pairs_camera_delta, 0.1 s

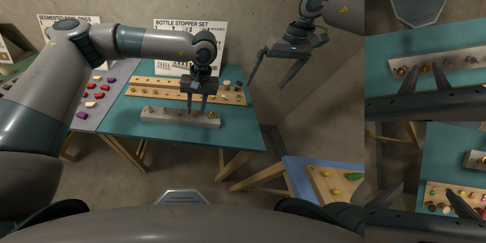R 352 -162 520, 0 59 81, -99 -10 7, 128. L 59 -46 543, 0 60 80, -99 -10 8, 42. Base. Camera 471, 0 -59 -80

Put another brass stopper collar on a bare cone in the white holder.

R: position x=+0 y=+0 z=+0 | L: position x=-2 y=-18 z=-21 rotation rx=+0.1 ry=+0.1 rz=-0.1 | base forward=+0 left=+0 turn_left=+0.0
